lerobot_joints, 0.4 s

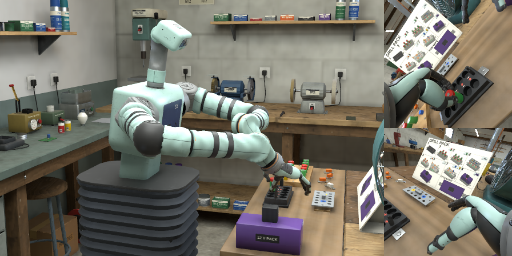R joints 64 77 -60 100 -95 43 -158, 559 -234 98, -9 50 -86, 99 17 0, 81, tips 13 -10 103, 18 89 104, 3 90 105. L joints 83 22 -69 101 81 -121 129, 483 -48 69, 1 5 -100, -100 1 -1, 14, tips 13 -26 104, 18 -50 105, 3 -53 105. Torso joints 230. Base. Camera 727 -1658 542, -31 93 -18, 95 31 0
{"right_j1.pos": 64.1, "right_j2.pos": 77.4, "right_j3.pos": -59.7, "right_j4.pos": 99.8, "right_j5.pos": -94.9, "right_j6.pos": 42.6, "right_j7.pos": -158.4, "right_grip.pos": 100, "right_thumb_x.pos": 12.6, "right_thumb_y.pos": -10.3, "right_thumb_z.pos": 103.3, "right_index_x.pos": 17.8, "right_index_y.pos": 89.0, "right_index_z.pos": 104.3, "right_middle_x.pos": 3.4, "right_middle_y.pos": 89.5, "right_middle_z.pos": 105.3, "left_j1.pos": 82.7, "left_j2.pos": 22.4, "left_j3.pos": -68.6, "left_j4.pos": 101.4, "left_j5.pos": 81.1, "left_j6.pos": -121.2, "left_j7.pos": 129.0, "left_grip.pos": 17, "left_thumb_x.pos": 12.9, "left_thumb_y.pos": -25.5, "left_thumb_z.pos": 103.9, "left_index_x.pos": 17.5, "left_index_y.pos": -50.3, "left_index_z.pos": 104.8, "left_middle_x.pos": 3.4, "left_middle_y.pos": -53.4, "left_middle_z.pos": 105.4, "t1.pos": 229.8, "forward.pos": 0.0, "left.pos": 0.0, "turn_left.pos": 0.0}

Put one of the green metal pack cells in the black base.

{"right_j1.pos": 64.1, "right_j2.pos": 77.4, "right_j3.pos": -59.7, "right_j4.pos": 99.8, "right_j5.pos": -94.9, "right_j6.pos": 42.6, "right_j7.pos": -158.5, "right_grip.pos": 100, "right_thumb_x.pos": 12.6, "right_thumb_y.pos": -10.2, "right_thumb_z.pos": 103.3, "right_index_x.pos": 17.8, "right_index_y.pos": 89.0, "right_index_z.pos": 104.3, "right_middle_x.pos": 3.4, "right_middle_y.pos": 89.5, "right_middle_z.pos": 105.3, "left_j1.pos": 82.2, "left_j2.pos": 22.3, "left_j3.pos": -68.9, "left_j4.pos": 101.3, "left_j5.pos": 80.2, "left_j6.pos": -120.7, "left_j7.pos": 128.9, "left_grip.pos": 0, "left_thumb_x.pos": 13.0, "left_thumb_y.pos": -36.2, "left_thumb_z.pos": 100.7, "left_index_x.pos": 17.5, "left_index_y.pos": -45.0, "left_index_z.pos": 102.6, "left_middle_x.pos": 4.1, "left_middle_y.pos": -45.9, "left_middle_z.pos": 102.2, "t1.pos": 229.8, "forward.pos": 0.0, "left.pos": 0.0, "turn_left.pos": 0.0}
